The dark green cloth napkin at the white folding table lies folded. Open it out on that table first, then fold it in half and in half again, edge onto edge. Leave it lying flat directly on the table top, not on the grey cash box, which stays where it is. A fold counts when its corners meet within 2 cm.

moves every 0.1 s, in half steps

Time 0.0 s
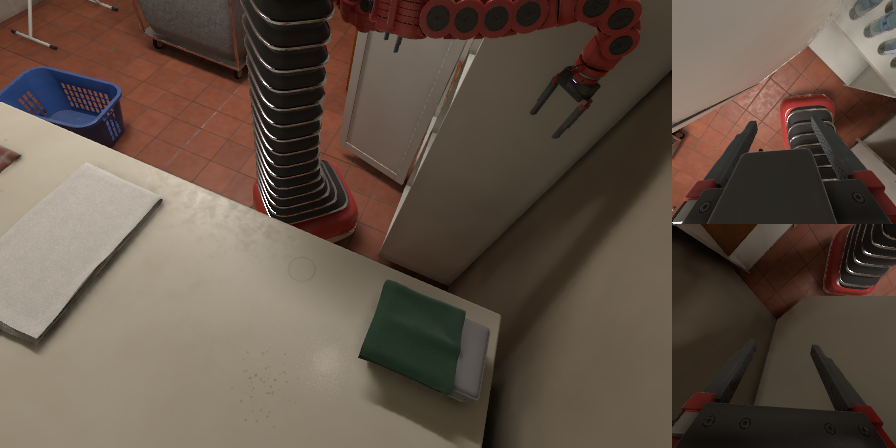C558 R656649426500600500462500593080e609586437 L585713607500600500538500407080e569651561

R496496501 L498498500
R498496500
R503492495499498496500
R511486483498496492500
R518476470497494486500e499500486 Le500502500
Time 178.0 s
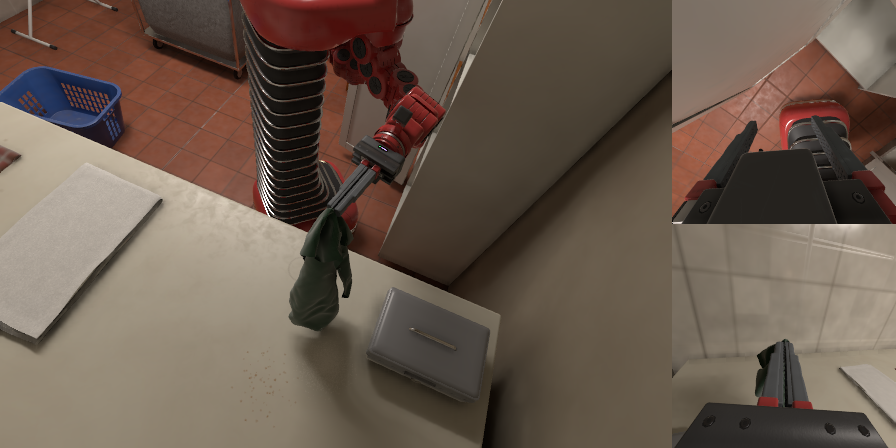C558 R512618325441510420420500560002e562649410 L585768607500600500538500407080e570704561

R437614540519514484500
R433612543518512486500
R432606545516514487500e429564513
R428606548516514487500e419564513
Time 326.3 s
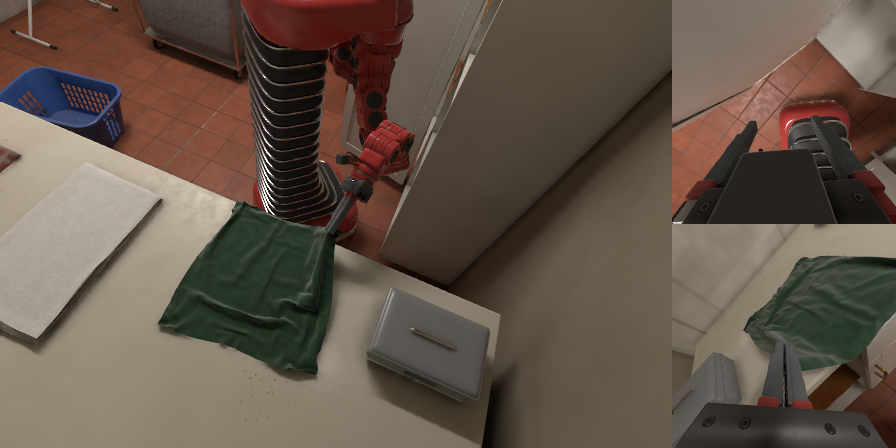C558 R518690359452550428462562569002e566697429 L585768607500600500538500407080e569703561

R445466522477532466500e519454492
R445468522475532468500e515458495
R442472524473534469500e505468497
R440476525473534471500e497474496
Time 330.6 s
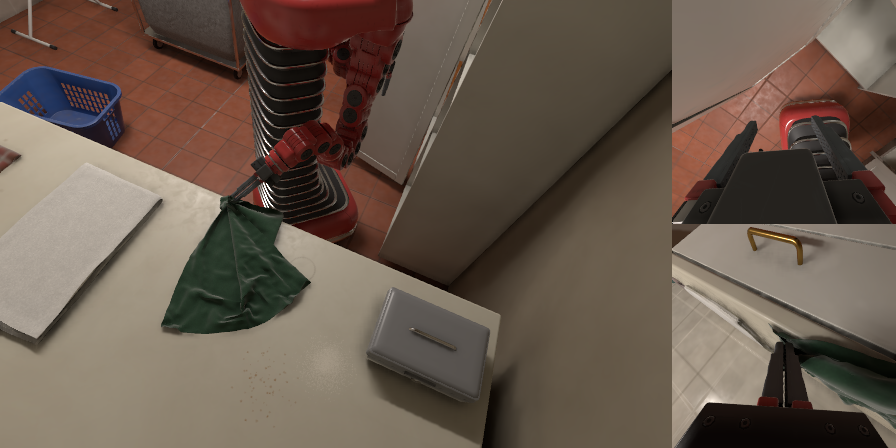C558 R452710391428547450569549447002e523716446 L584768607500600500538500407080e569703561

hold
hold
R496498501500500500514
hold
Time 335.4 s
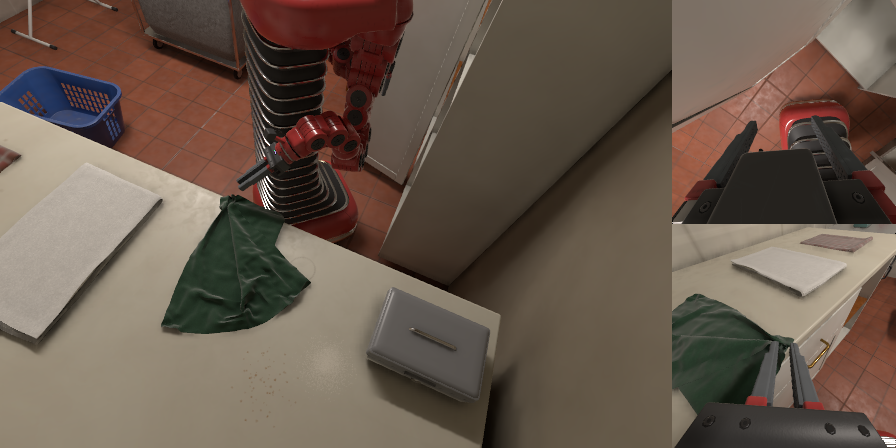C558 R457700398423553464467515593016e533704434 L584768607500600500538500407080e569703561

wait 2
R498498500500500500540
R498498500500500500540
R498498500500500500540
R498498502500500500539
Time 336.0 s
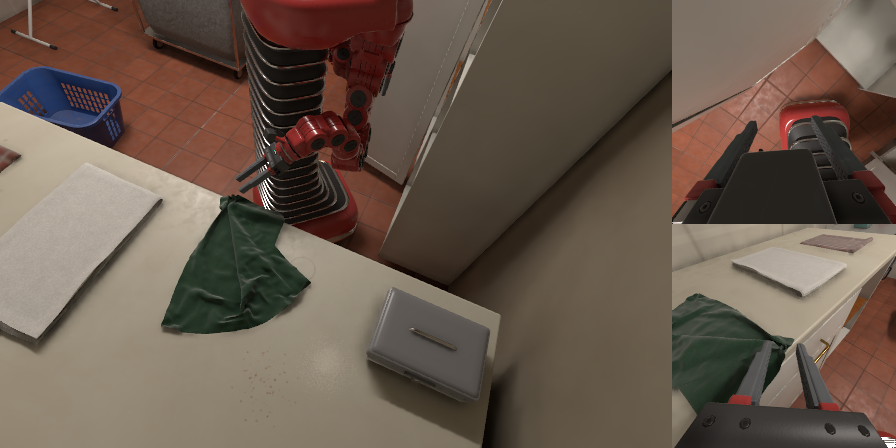C558 R457700397423553464467514593043e533704434 L584768607500600500538500407080e569703561

hold
hold
hold
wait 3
R501496475502488502496
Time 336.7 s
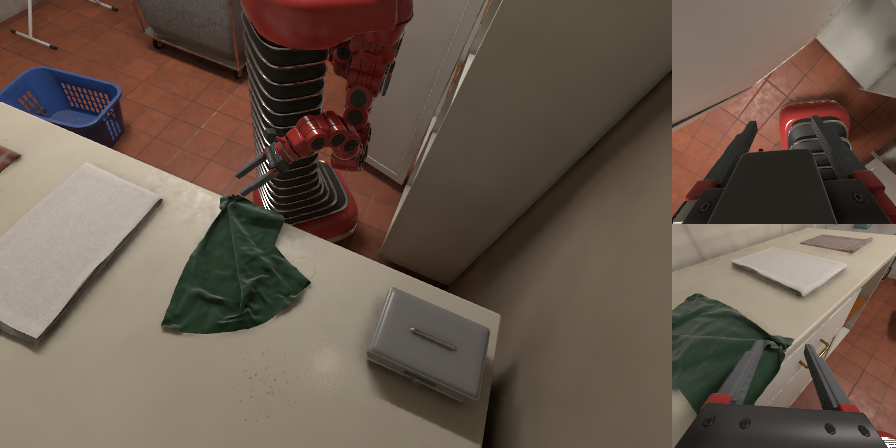C558 R458700398423553464467514593061e533704434 L584768607500600500538500407080e569703561

R506494452507476505500
R512492428511464506500e467498499
R514492419514458507500e448498505
R515494417514456507500e433500510
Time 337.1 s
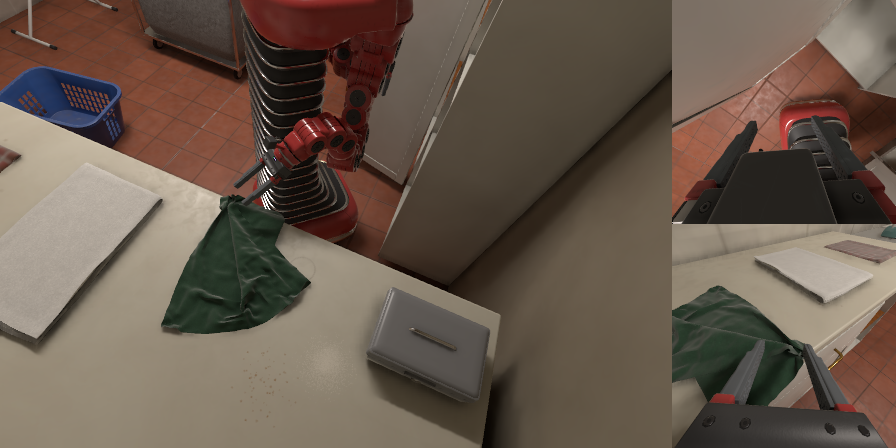C558 R459699387428553455451508587057e529704434 L584768607500600500538500407080e569703561

R515496415514454507500e429496511
R518500412511454506500e430494508
R520504408511452504500e430490507
R521508404508452500500e431488504
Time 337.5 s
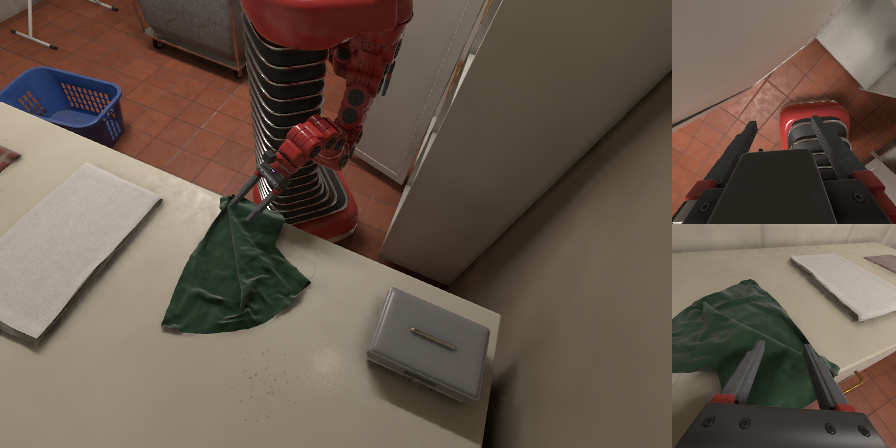C558 R462699375437554444434501575057e519703435 L584768607500600500538500407080e569703561

R522512401506452499500e431486502
R523522405504454497500e432490506
R520530418501458496500e437496509
R516542441499470496500e451510518
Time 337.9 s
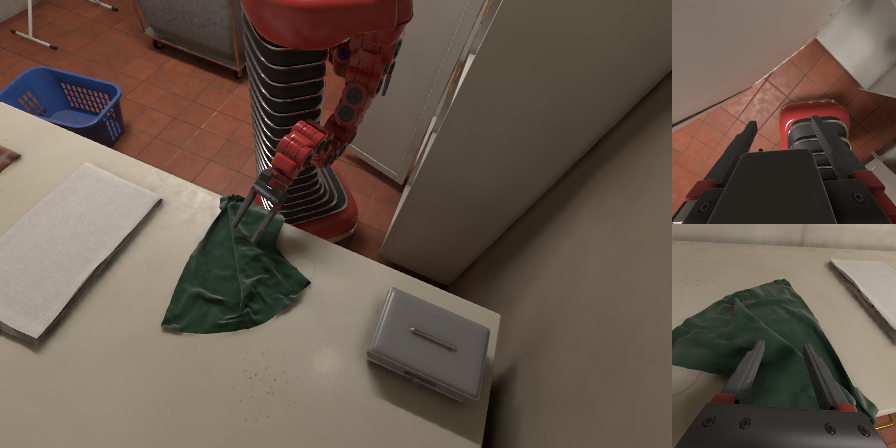C558 R465703359453557432417499556057e509701435 L584768607500600500538500407080e569703561

R509552463e466522525
R505542483
hold
R500512500
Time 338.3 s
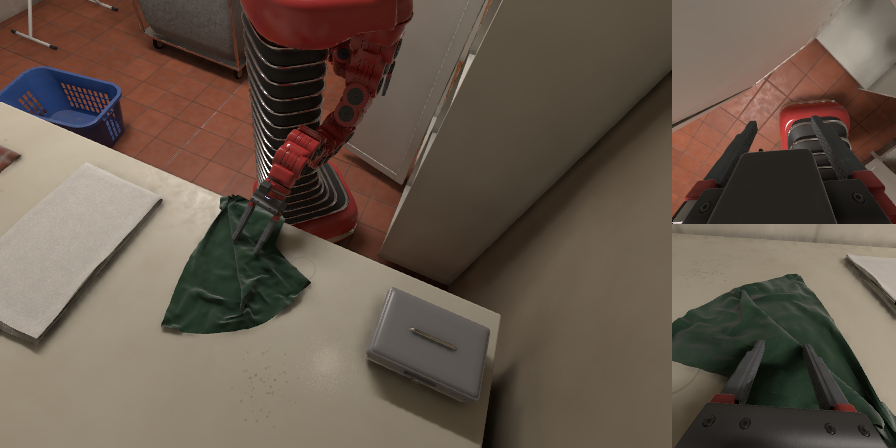C558 R466709356457557430414500552057e505703438 L584768607500600500538500407080e569703561

hold
hold
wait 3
R498500500
R498502500
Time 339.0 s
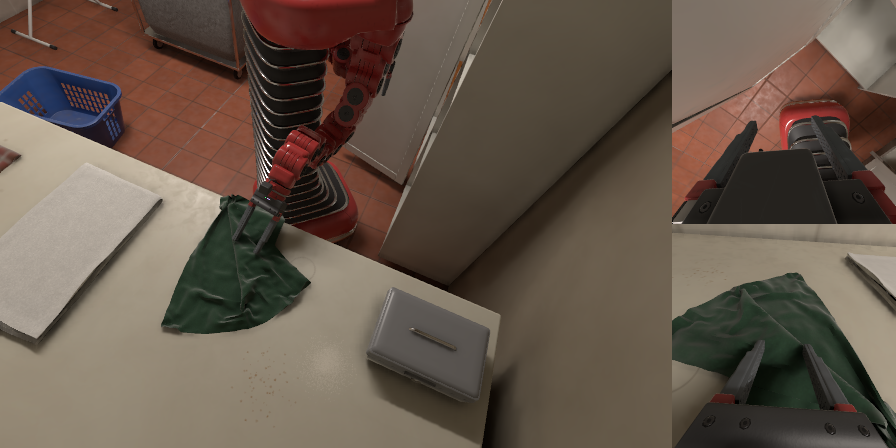C558 R466709356458557429414500552057e505704438 L584768607500600500538500407080e569703561

R498506500e491500506
R498508500e488500511
R498508502e486500513
R500508502e488500513
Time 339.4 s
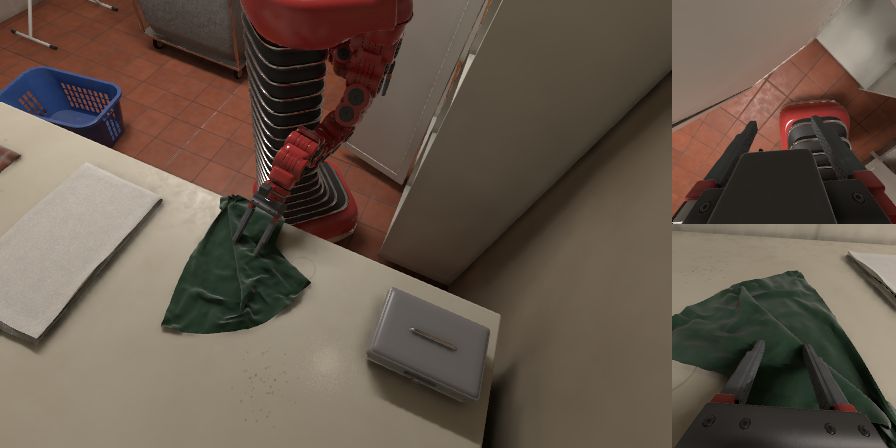C558 R466711356458557430414500552057e504704439 L584768607500600500538500407080e569703561

R500508502e490500510
R500508500e490498510
R498506500e490498510
R498506500e490498510
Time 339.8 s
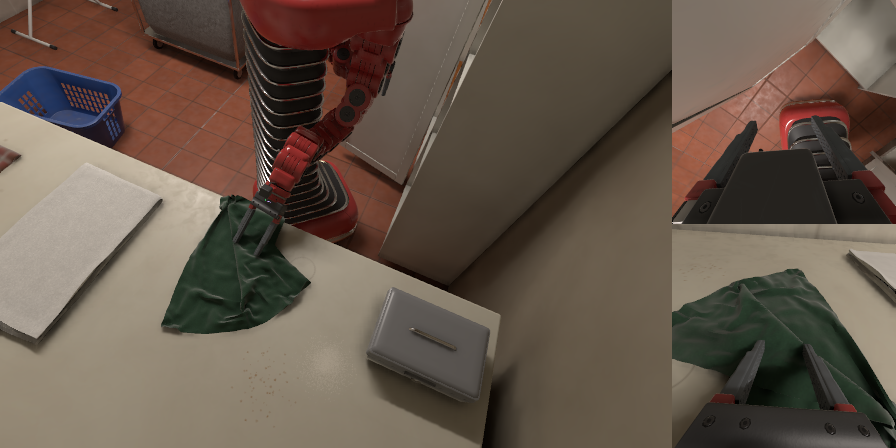C558 R466712356457557429414500552057e502704441 L584768607500600500538500407080e569703561

R498508502e490498510
R498498500e502500498
Re503500495
hold
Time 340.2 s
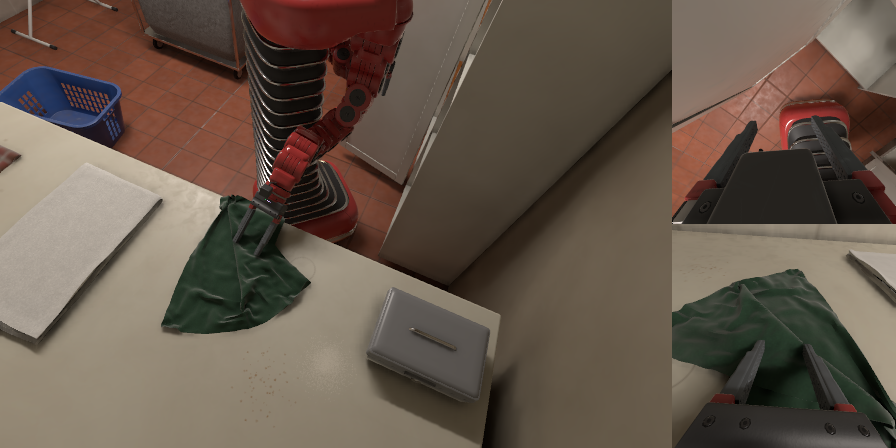C558 R466712356457556429414500552057e502704442 L584768607500600500538500407080e569703561

hold
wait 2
R498500502
R498502502
Re493496506
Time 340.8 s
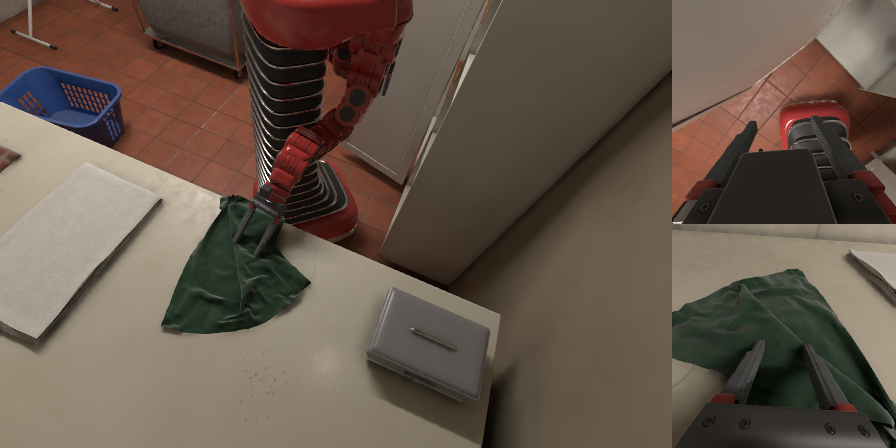C558 R466712356458557429414500552057e502704442 L584768607500600500538500407080e569703561

hold
hold
hold
hold
hold
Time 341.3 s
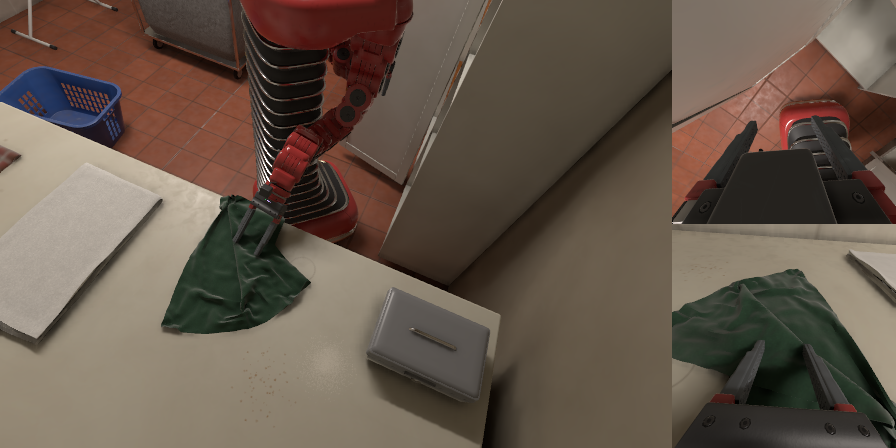C558 R466712356457556429414500552057e501704442 L584768607500600500538500407080e569703561

R515504495502512500500
R531504490502524500500e541488469
R546504484502536500500
R553504481502542500500
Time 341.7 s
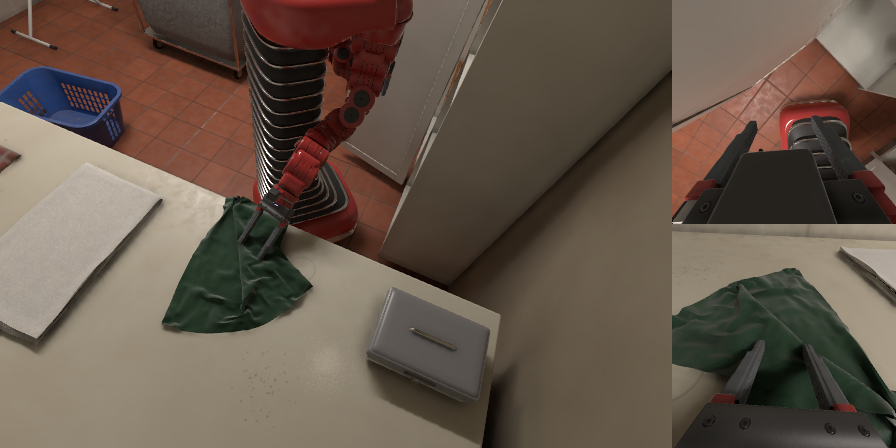C558 R470712355449557435421500561056e506703439 L584768607500600500538500407080e569703561

R554504476502544500500
R555504472502544500500
R552502473502546500500
R551502471500546500500
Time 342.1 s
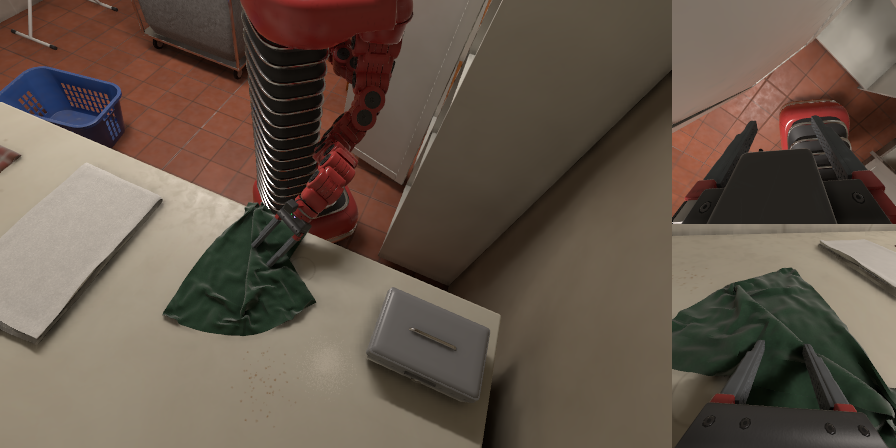C558 R476712351438557446435500576056e520700429 L584768607500600500538500407080e569703561

R550502467500546500500
R550502465500546500500
R546504466500546500500
R548504467502542500500e639430414
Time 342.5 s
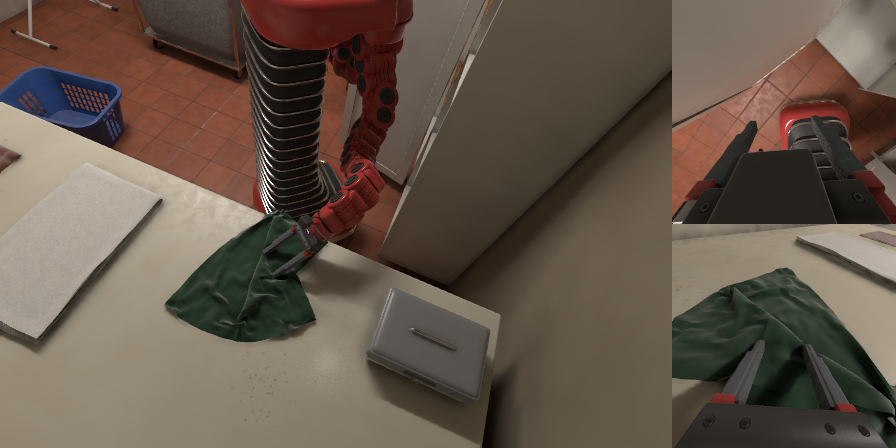C558 R483712345425557465458500591057e539693415 L585768607500600500538500407080e569703561

R540504477502530500500
hold
hold
hold
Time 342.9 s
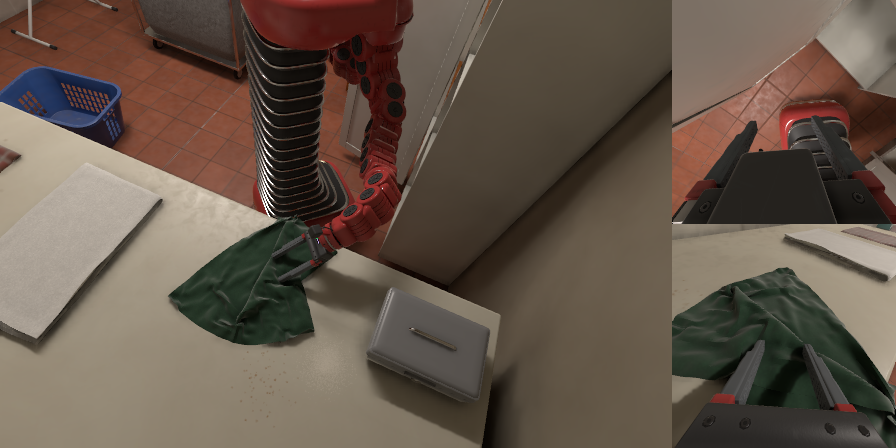C558 R487712343422557473467500595056e551686408 L585768607500600500538500407080e570703561

hold
hold
hold
R503478495502500500490
R504456491502498500490
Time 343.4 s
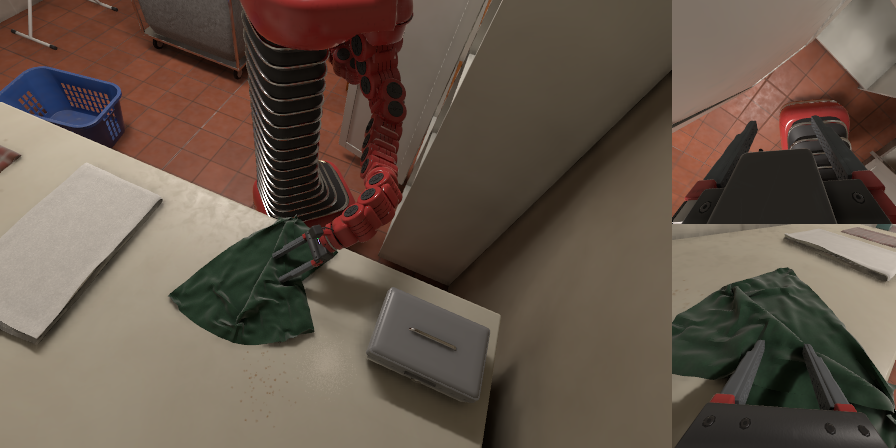C558 R488711343422557474467499595053e552686407 L584768607500600500538500407080e569703561

R511444475500488500490
R517448464498476498480
R524466448498464498500
R528480439500456500500
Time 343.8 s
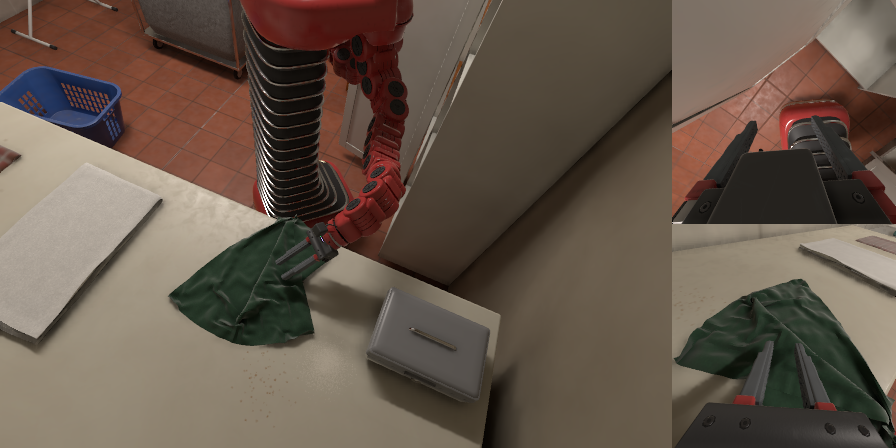C558 R491704337426557464456500590027e552681407 L585768607500600500538500407080e570703561

R531488432500452500500
R532492430500452500500
R534494428498452500500e468512503
R536494427498450500500
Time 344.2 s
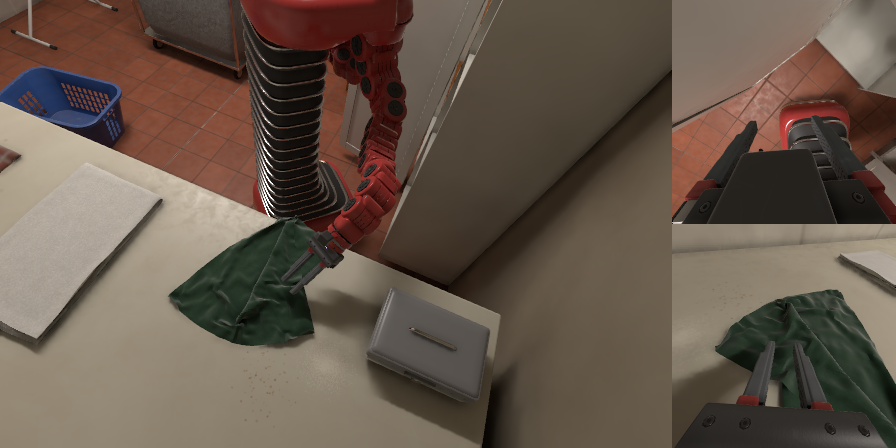C558 R496703326437557447436499577027e549681407 L585768607500600500538500407080e570703561

R535496431498450500500
R535498433498450500500
R533500434498450500500
R532506436496450499500
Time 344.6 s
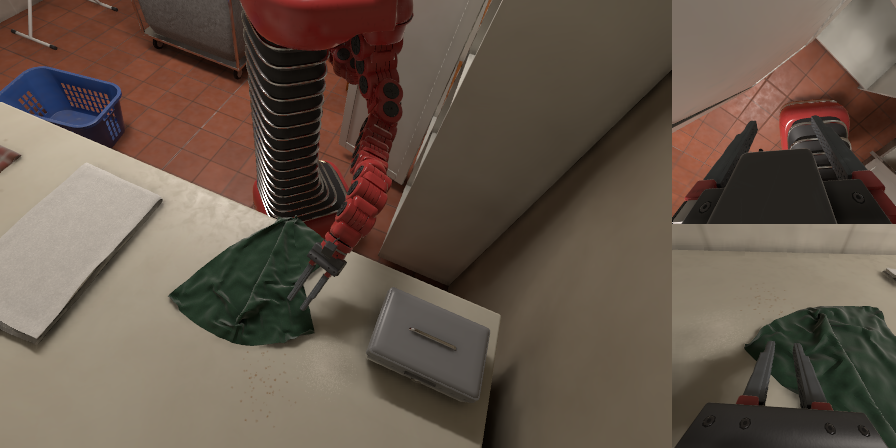C558 R501703315452557433419499558027e544682407 L584768607500600500538500407080e570703561

R526514439496450499500
R521518446494452499500
R515516462496464501500
hold
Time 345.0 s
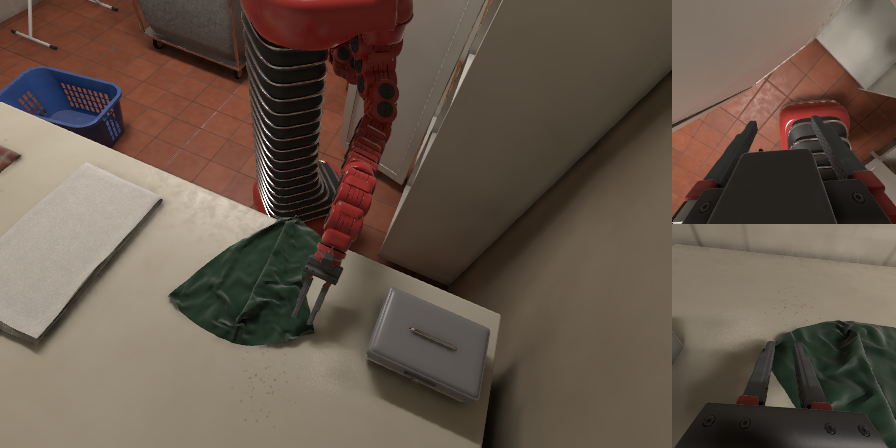C558 R505706307468555423408500538027e538683406 L584768607500600500538500407080e570703561

hold
hold
hold
hold
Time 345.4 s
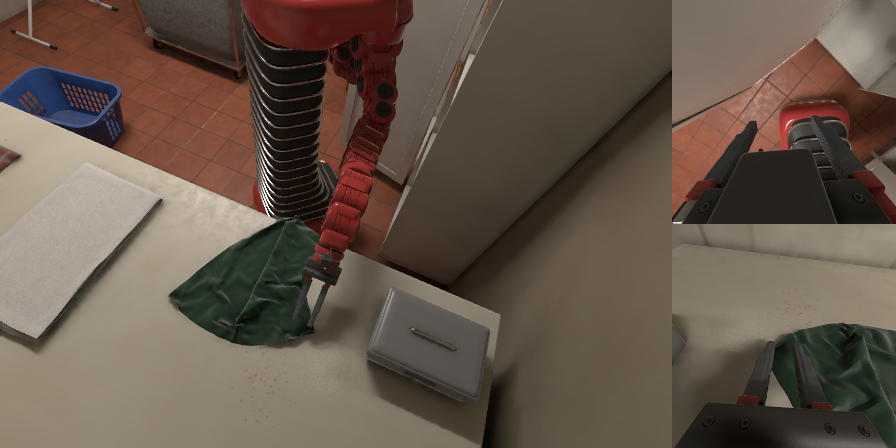C558 R505706307470555422407500536027e536684406 L584768607500600500538500407080e569703561

R495518497
R491532494498500498500
R491532494
R493518497
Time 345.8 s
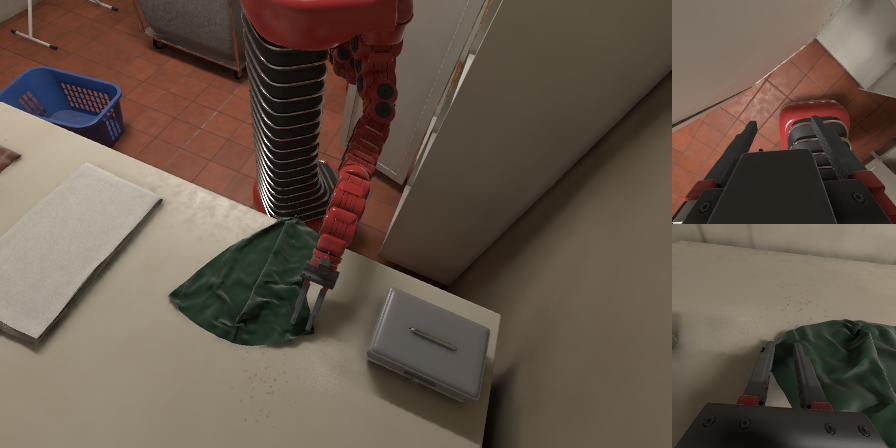C558 R504710306470555422407500536027e536685406 L584768607500600500538500407080e569703561

hold
hold
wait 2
R498502500
R498504500
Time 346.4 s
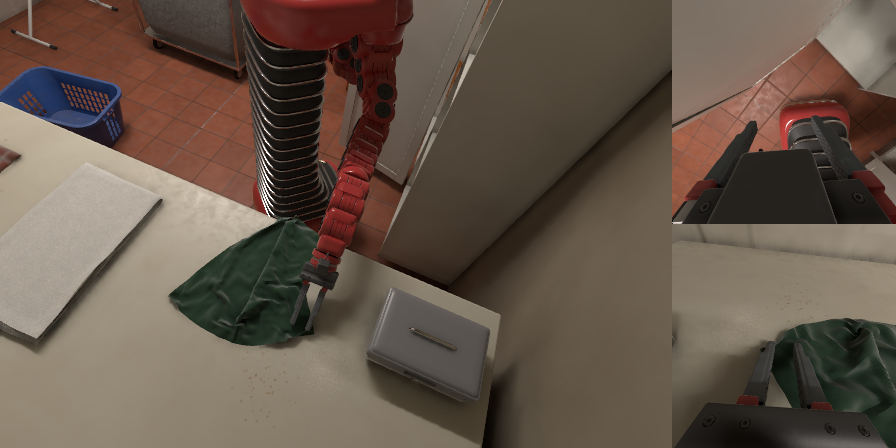C558 R504711306470554421407501536027e535686407 L584768607500600500538500407080e569703561

R498506500
R498506502
R498506502
R498508502
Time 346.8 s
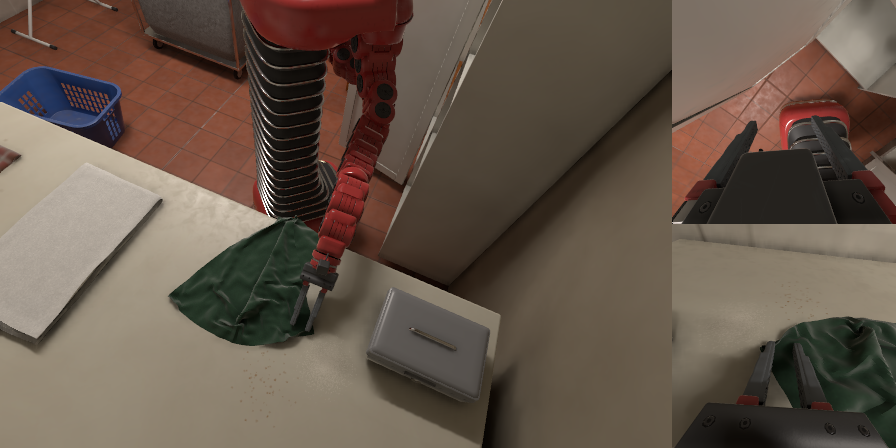C558 R504712306470554421407501536027e535687407 L584768607500600500538500407080e569703561

R498508500
R498512500
R498498500
hold
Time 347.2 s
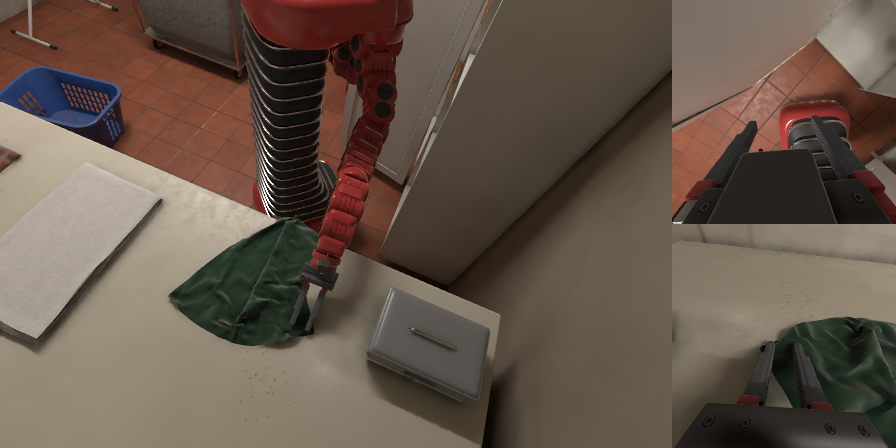C558 R504712306470553421407500536027e536687407 L584768607500600500538500407080e569703561

hold
R498498502502500500497
R498498502500500500509
R498498502500500500490
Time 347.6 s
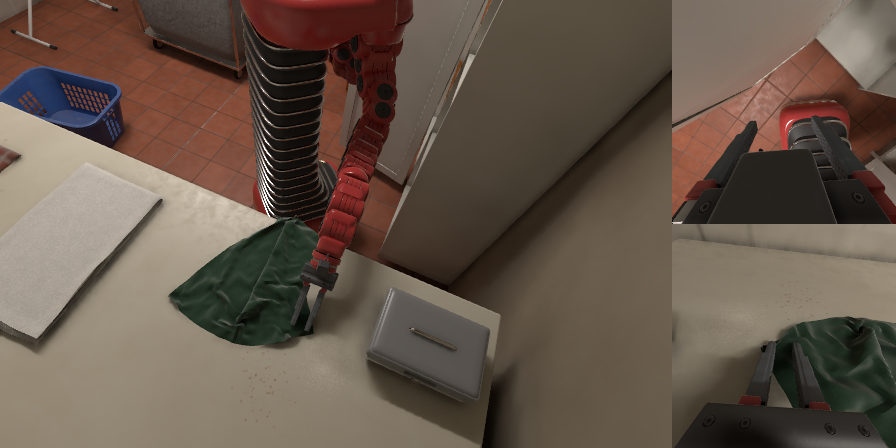C558 R504712306470554422407500536024e536687407 L584768607500600500538500407080e569703561

hold
R498500500
R498500500500500500503
hold
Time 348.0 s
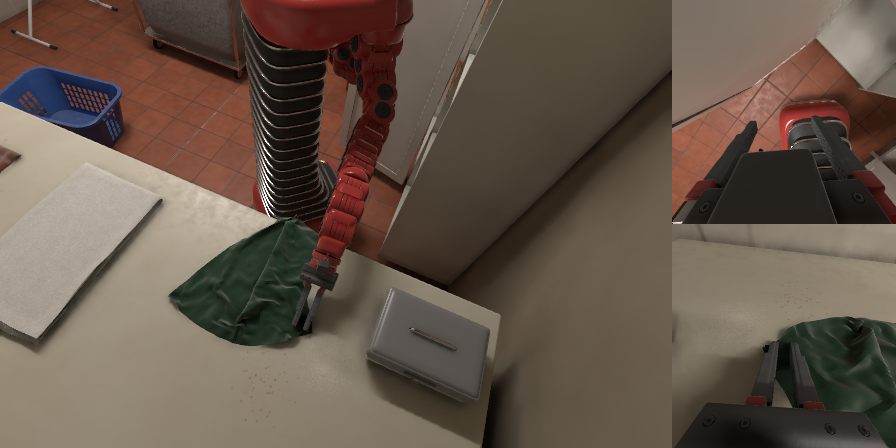C558 R504712306470554421407500536017e536687407 L584768607500600500538500407080e569703561

hold
hold
hold
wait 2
R498500500502500498494
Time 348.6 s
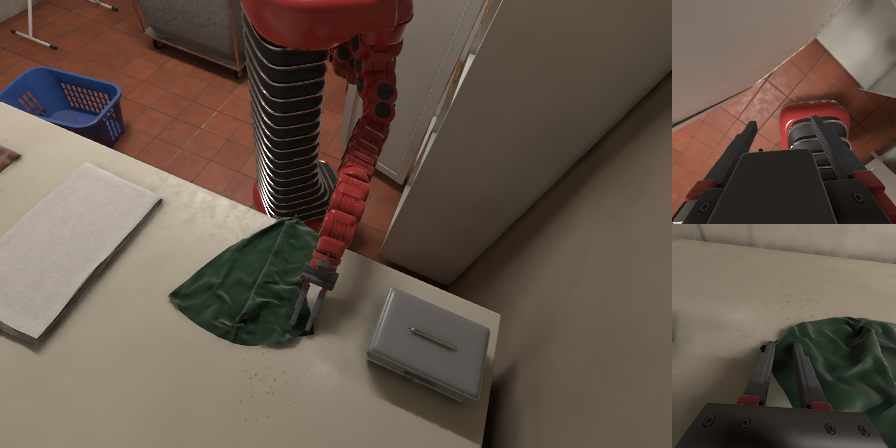C558 R504712306470554421407500536026e536687407 L584768607500600500538500407080e569703561

hold
hold
R498500500500500500494
hold
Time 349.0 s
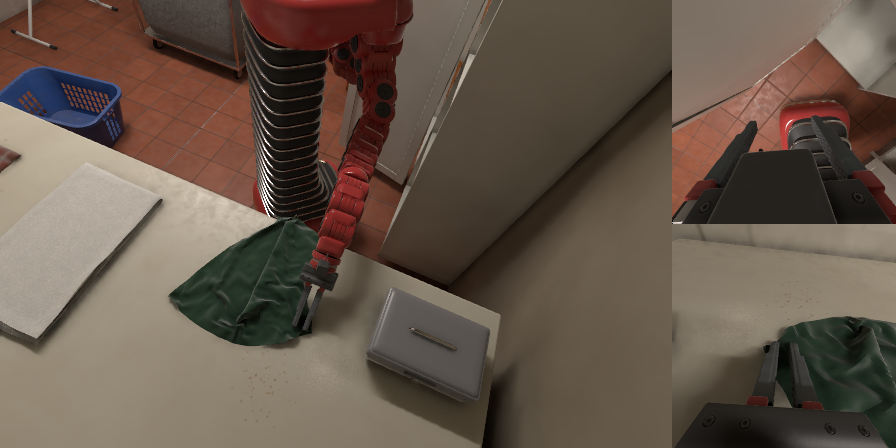C558 R504712306470554422407500536015e536686406 L584768607500600500538500407080e569703561

R498500500500500500495
hold
R498500500500498500497
hold
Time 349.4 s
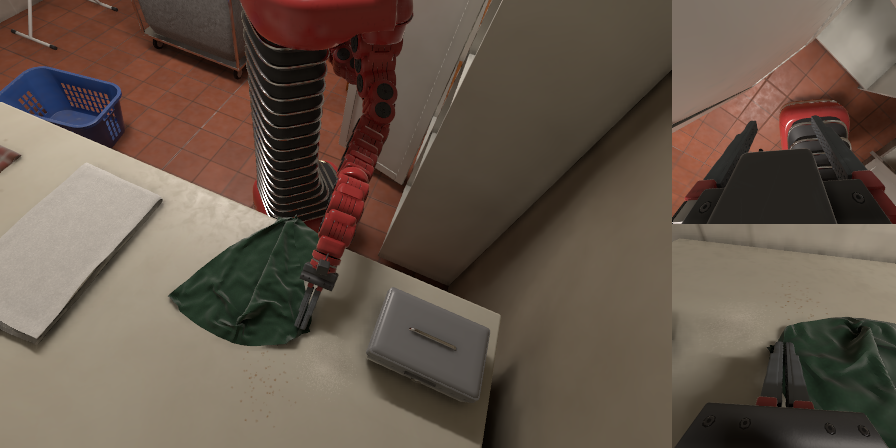C558 R504712306470554421407500536004e536687407 L584768607500600500538500407080e569703561

R498500502500500500497
hold
hold
hold
hold
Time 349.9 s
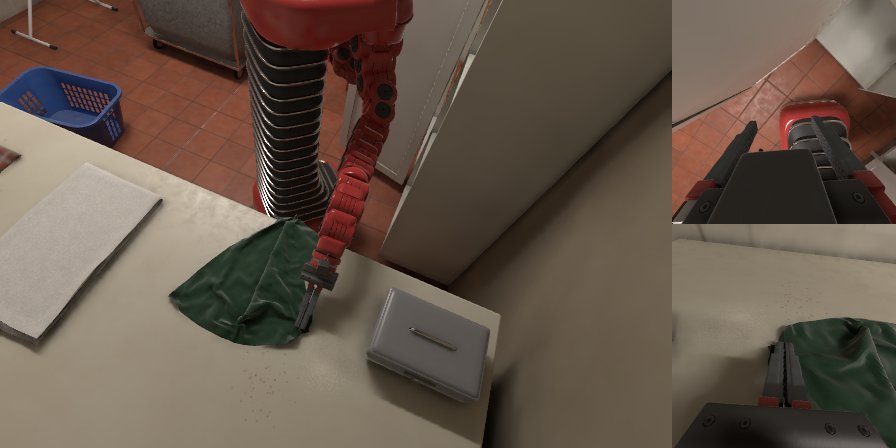C558 R504712306470554421407500536002e535687407 L584768607500600500538500407080e569703561

R494478501498506490504
R489456504496512482500
R484444503492520473500
R481446506489526468500
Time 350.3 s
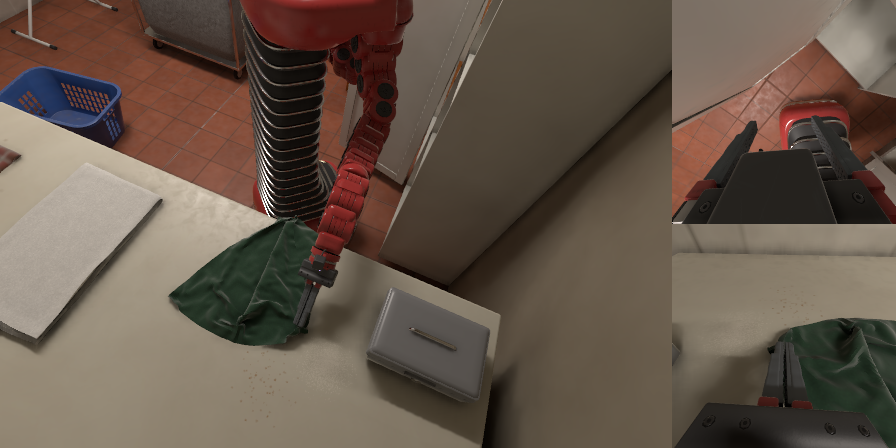C558 R503708306470555422409507540002e535684406 L584768607500600500538500407080e570703561

R479452506486530464500
R479460506486532464500
R485472505490524473500
hold
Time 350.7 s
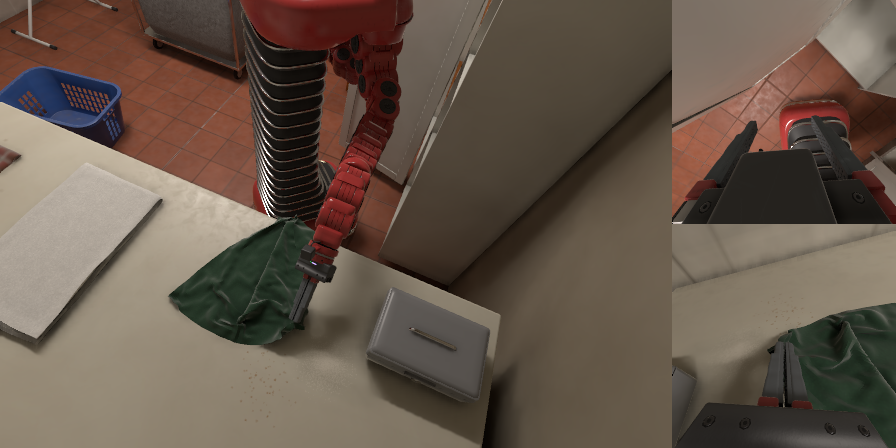C558 R500701307468555423419527553002e536678405 L584768607500600500538500407080e569703561

hold
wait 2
R498496500
hold
hold
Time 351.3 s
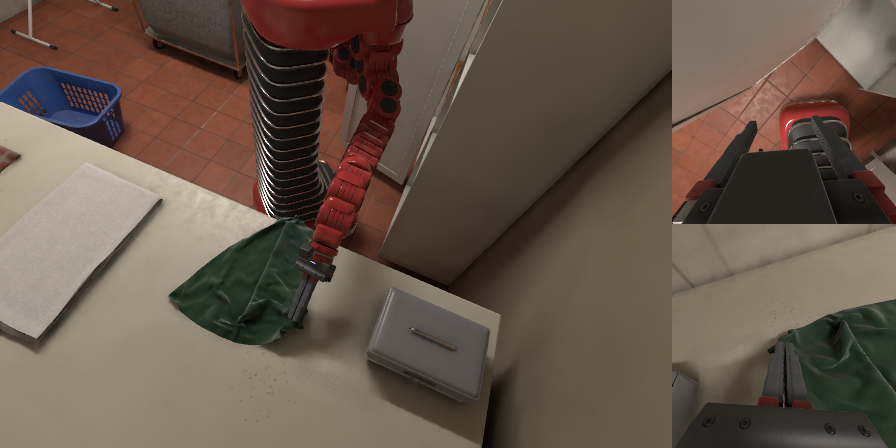C558 R500701307468555423421528554002e536677405 L584768607500600500538500407080e569703561

R489482504494510489500
R479468506487520478500
R469454509482528471500
R465450509479530468500
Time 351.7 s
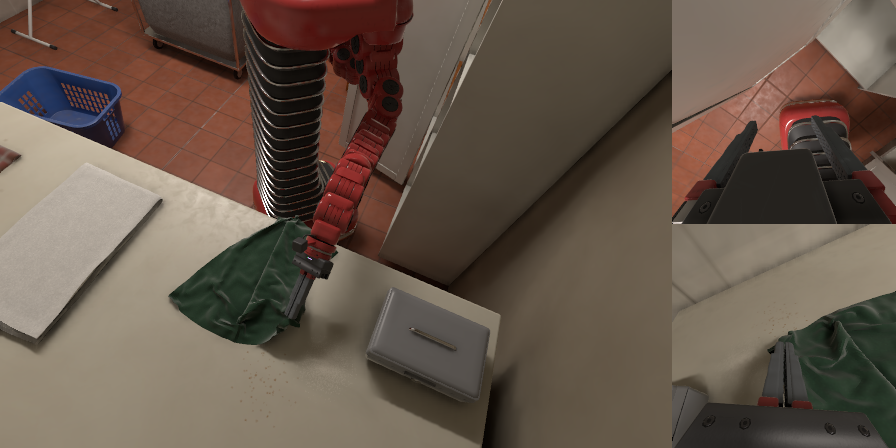C558 R498697307466554423428537558002e536674405 L584768607500600500538500407080e569703561

R461450510479532466500
R461454510480532465500
R459456511480534465500
R456458513480534465500
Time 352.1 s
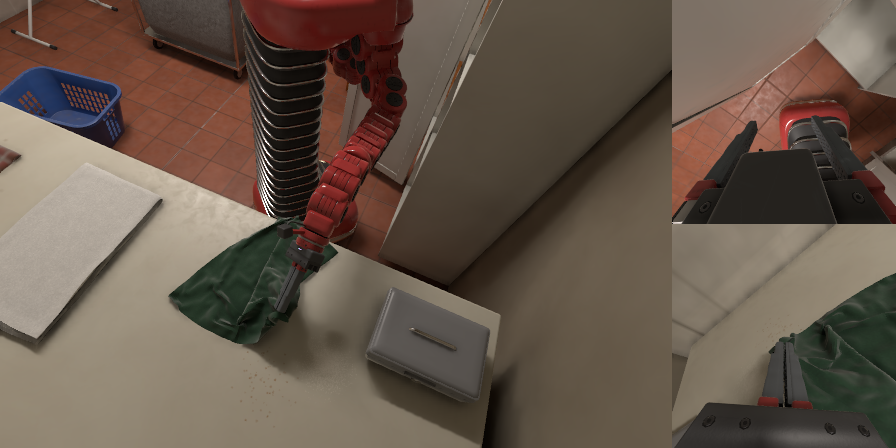C558 R491690309463552423449558564002e536668405 L584768607500600500538500407080e569703561

R456460513479532466500
R451460512477532466500
R450466513477532466500
R448472515477532466500
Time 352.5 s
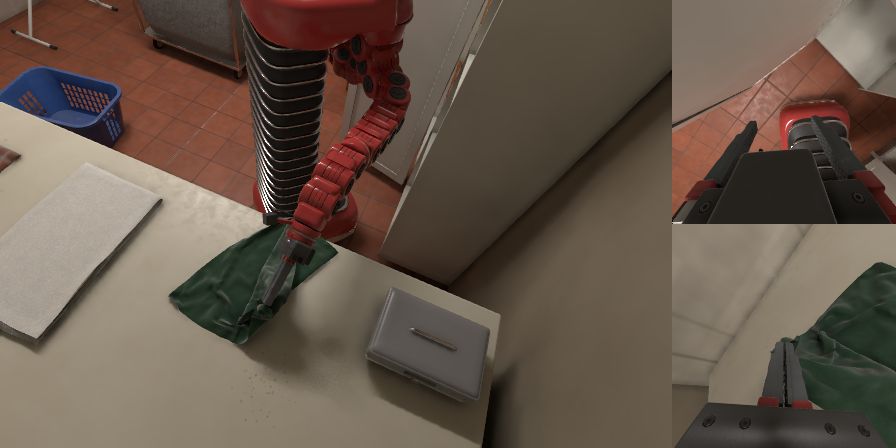C558 R484684311459550424471572563002e535662406 L584768607500600500538500407080e569703561

R448472513475532466500
R444474516475532466500
R442482516477532468500
R442484516477532468500
